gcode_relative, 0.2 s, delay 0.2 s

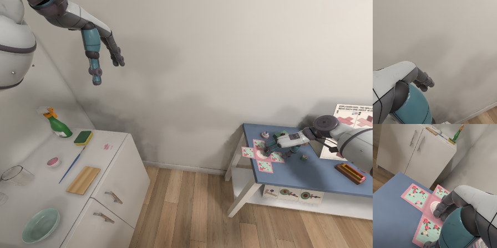R 664 -462 21, 1 -1 -100, 12 99 0, 61, tips 25 29 154, 30 111 155, 6 110 154. L 600 291 495, 0 0 -100, -100 0 0, 119, tips 21 14 152, 30 -130 154, 6 -130 154. Base. Camera 187 7 667, 72 6 -69, 9 -100 0

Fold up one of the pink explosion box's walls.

T1 G91 G1 X0.2 Y2.8 Z2.3 A-3.3 B0.5 C0.0 S59.6
T1 M100 (thumb) -0.1 -1.0 -0.3
